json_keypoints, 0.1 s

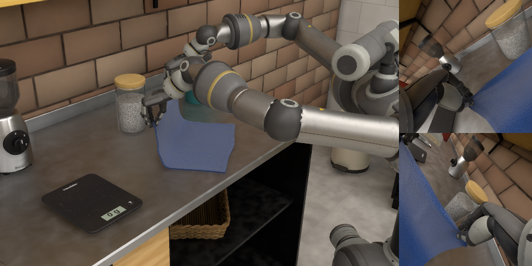R 779 -382 534, 12 -3 -99, 99 12 12, 0, tips 14 28 104, 18 41 105, 3 39 106, -11 38 102, -24 40 92. L 840 -108 533, 12 -3 -99, -97 22 -12, 0, tips 13 -29 105, 18 -41 105, 6 -42 105, -10 -38 103, -23 -40 92. Camera 794 1092 1093, -6 -89 -45, -100 7 1
{"right": {"points": [764.2, -379.2, 652.7, 768.8, -383.6, 532.5, 788.5, -381.1, 534.8], "thumb": [13.9, 28.1, 104.5], "index": [18.1, 41.4, 105.3], "middle": [3.4, 39.4, 105.8], "ring": [-10.7, 38.1, 102.0], "little": [-23.6, 39.8, 92.2]}, "left": {"points": [825.8, -105.0, 652.1, 830.5, -105.8, 531.8, 849.8, -110.3, 534.2], "thumb": [12.6, -29.5, 104.6], "index": [17.6, -41.4, 105.3], "middle": [6.3, -41.7, 105.2], "ring": [-10.5, -38.4, 102.6], "little": [-23.3, -39.7, 91.8]}}

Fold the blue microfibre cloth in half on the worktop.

{"right": {"points": [718.1, -369.3, 646.4, 725.5, -374.9, 526.3, 745.7, -372.4, 529.2], "thumb": [17.4, 63.1, 85.4], "index": [14.8, 21.1, 94.2], "middle": [4.6, 28.8, 99.3], "ring": [-10.6, 38.3, 101.7], "little": [-23.4, 40.2, 92.2]}, "left": {"points": [780.4, -94.5, 645.7, 788.2, -96.5, 525.5, 807.5, -100.8, 528.5], "thumb": [17.5, -64.9, 84.8], "index": [15.2, -21.6, 94.7], "middle": [4.1, -31.8, 99.5], "ring": [-10.4, -38.7, 102.5], "little": [-23.3, -40.4, 91.8]}}
